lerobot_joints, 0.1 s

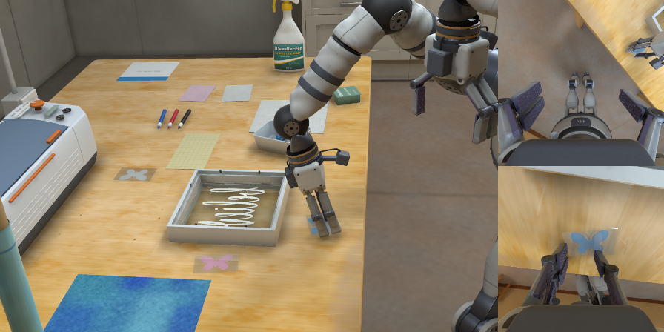R joints 154 -3 -18 100 32 -53 2, 394 -248 22, -19 22 -96, -63 -78 -6, 46. L joints 155 10 89 82 131 102 -105, 343 -1 308, 0 0 -100, 0 -100 0, 120. Torso joints 380. Camera 1111 599 773, -47 -74 -48, -82 57 -8
{"right_j1.pos": 154.1, "right_j2.pos": -2.8, "right_j3.pos": -18.0, "right_j4.pos": 99.9, "right_j5.pos": 32.2, "right_j6.pos": -53.1, "right_j7.pos": 2.3, "right_grip.pos": 38, "left_j1.pos": 154.7, "left_j2.pos": 10.4, "left_j3.pos": 89.0, "left_j4.pos": 81.6, "left_j5.pos": 131.1, "left_j6.pos": 101.7, "left_j7.pos": -104.7, "left_grip.pos": 100, "t1.pos": 380.3}

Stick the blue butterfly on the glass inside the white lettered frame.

{"right_j1.pos": 154.1, "right_j2.pos": -3.3, "right_j3.pos": -18.2, "right_j4.pos": 99.9, "right_j5.pos": 32.0, "right_j6.pos": -53.3, "right_j7.pos": 2.9, "right_grip.pos": 38, "left_j1.pos": 154.7, "left_j2.pos": 10.3, "left_j3.pos": 89.0, "left_j4.pos": 81.6, "left_j5.pos": 131.1, "left_j6.pos": 101.7, "left_j7.pos": -104.7, "left_grip.pos": 100, "t1.pos": 380.3}
